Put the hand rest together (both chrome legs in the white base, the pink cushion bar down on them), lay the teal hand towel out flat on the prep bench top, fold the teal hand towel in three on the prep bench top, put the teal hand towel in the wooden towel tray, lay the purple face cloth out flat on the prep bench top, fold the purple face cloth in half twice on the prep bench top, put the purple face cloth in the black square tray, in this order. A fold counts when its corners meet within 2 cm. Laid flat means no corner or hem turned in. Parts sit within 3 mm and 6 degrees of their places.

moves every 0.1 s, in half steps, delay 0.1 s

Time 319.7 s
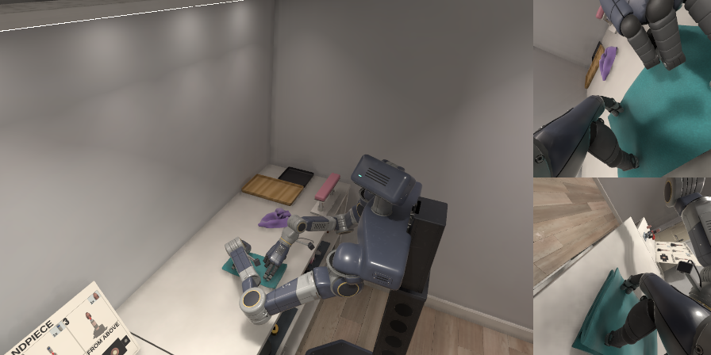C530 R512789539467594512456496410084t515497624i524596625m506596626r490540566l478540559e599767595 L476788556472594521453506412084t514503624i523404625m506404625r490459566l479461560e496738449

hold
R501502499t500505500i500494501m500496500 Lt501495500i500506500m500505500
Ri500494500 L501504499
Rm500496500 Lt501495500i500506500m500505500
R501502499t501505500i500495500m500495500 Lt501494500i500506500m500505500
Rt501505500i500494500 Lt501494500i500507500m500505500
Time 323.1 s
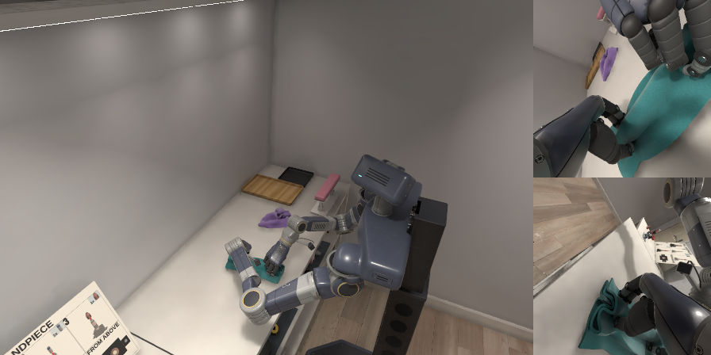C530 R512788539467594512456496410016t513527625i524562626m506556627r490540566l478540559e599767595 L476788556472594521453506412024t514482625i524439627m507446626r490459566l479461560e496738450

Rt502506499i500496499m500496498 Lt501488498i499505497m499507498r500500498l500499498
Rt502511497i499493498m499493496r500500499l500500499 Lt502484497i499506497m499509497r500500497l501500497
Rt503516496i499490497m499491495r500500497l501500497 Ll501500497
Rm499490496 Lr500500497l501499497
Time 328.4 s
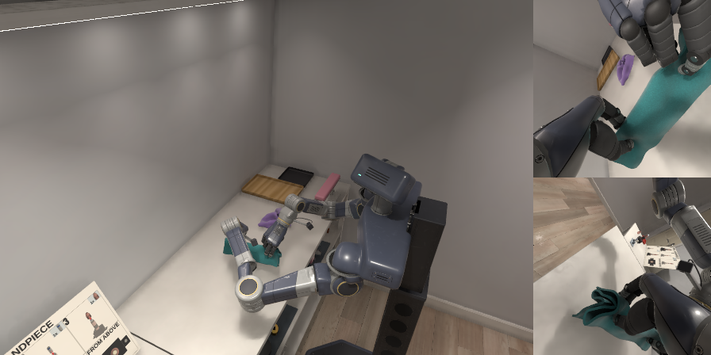C530 R508763540467594511458496409010t513530625i524556625m506554627r490543556l478542551e584752603 L472762556472594520454506411012t515476625i523448625m507450627r490457556l478458551e492725450

R470492487500492500500 L460490477500490500500
R464490487500490500500 L457492474500490500500
R464490487500488500500 L456490475499488501500
R465490488500490500500 L457490477499488501500
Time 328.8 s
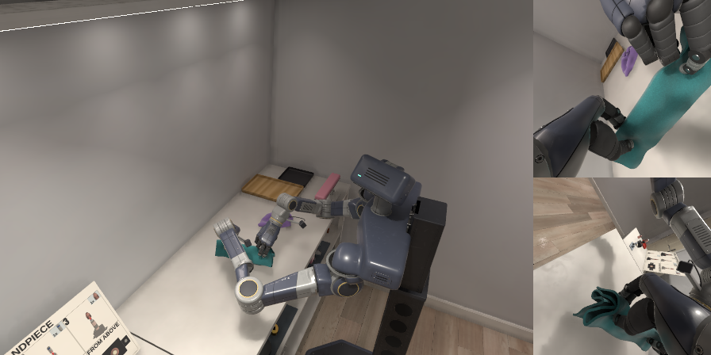C530 R500761537466594508465496406010t514530625i524556625m506554627r490543556l478542551e577749601 L463761551471594518461506408012t515476625i523448625m507450627r490457556l478458551e492723447

R464488487500490500500 L459490475501488501500
R461488487500488500500 L457488474501488501500e499490493
R461488487499488501500 L456488472500490500500
R461488487500490503500 L456490472499490501500
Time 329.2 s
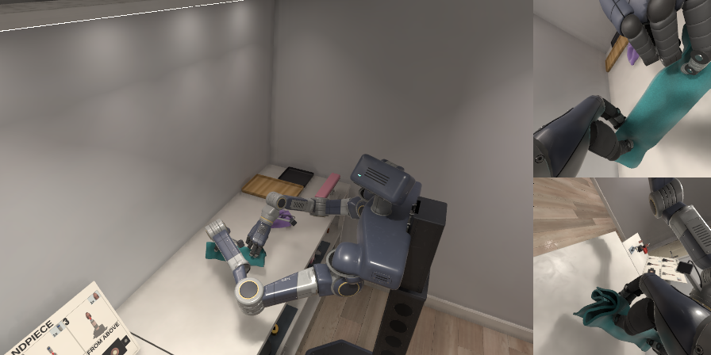C530 R491759535466594505473496404010t514530625i524556625m506554627r490543556l478542551e569745599 L453758545469594516469506405012t515476625i523448625m507450627r490457556l478458551e492722445

R461490487501490501500 L459490472499488501500
R462490488500488500500 L460488474500488500500
R461492487500488500500 L460488474500488500500
R458492487500488500500 L459488475500488500500
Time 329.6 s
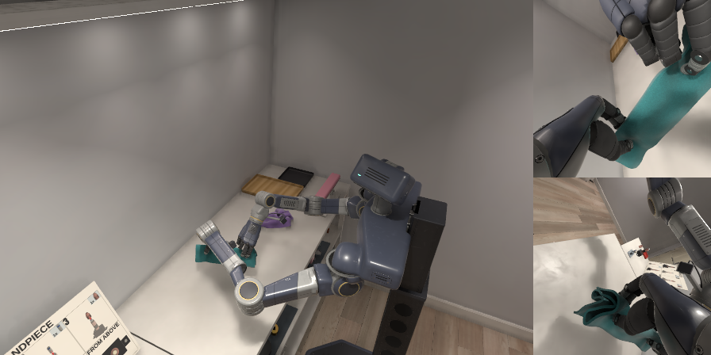C530 R482757532466594503481496402010t515530625i524556626m506554627r490543556l478542551e562740594 L443757539468594513478505403012t514476625i523448625m507450627r490457556l478458551e492721444

R458490487499488501500 L457488474500488500500e497486503
R460490488499490501500e467470476 L457490474499488501500
R459490491501490501500 L457490474499488501500
R458488492501488501500 L457490474501488501500
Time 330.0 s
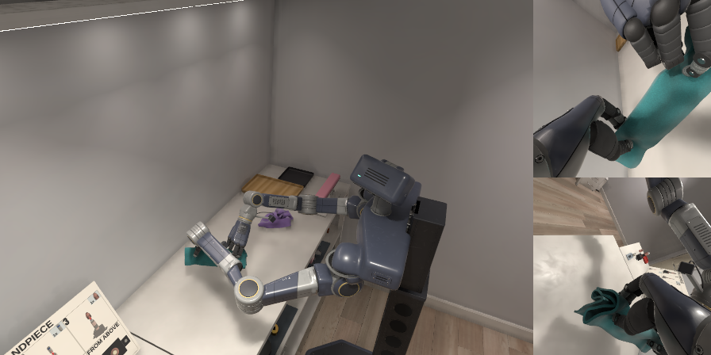C530 R472755529466594499490496401009t515530625i524556626m506554627r490543556l478542551e554734589 L433754533467594509486505401012t513476625i523448625m507450627r490457556l478458551e491718443

R461488492500488500500 L459492475501488501500
R462488494499490501500 L459490475499488501500
R465490494499490501500 L464488478499490501500
R471492494500492500500 L471490480500492500500
